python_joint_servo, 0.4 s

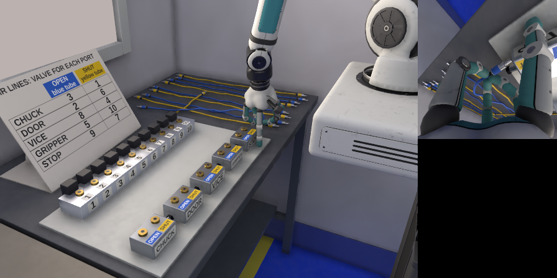R joints 32 46 117 -58 15 24, 428 -299 904, 0 -26 -97, 100 -2 0, 4, tips 0 -9 133, 94 -30 143, 6 7 133, -7 9 133, -99 -32 141. Torso joints 840. Base. Camera 56 757 1442, 42 -77 -47, -88 -47 -1
arm.servo_j([0.566, 0.806, 2.047, -1.005, 0.262, 0.423])
arm.gripper.move(0.004)
arm.move_thumb(0.000, -0.009, 0.133)
arm.move_index(0.094, -0.030, 0.143)
arm.move_middle(0.006, 0.007, 0.133)
arm.move_ring(-0.007, 0.009, 0.133)
arm.move_little(-0.099, -0.032, 0.141)
torso.move(0.840)
base.move(0.000, 0.000, 0.000)

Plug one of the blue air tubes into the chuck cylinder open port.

arm.servo_j([0.555, 0.785, 2.056, -0.871, 0.265, 0.304])
arm.gripper.move(0.000)
arm.move_thumb(0.000, -0.004, 0.130)
arm.move_index(0.093, -0.030, 0.143)
arm.move_middle(0.003, 0.003, 0.130)
arm.move_ring(-0.004, 0.005, 0.131)
arm.move_little(-0.101, -0.033, 0.139)
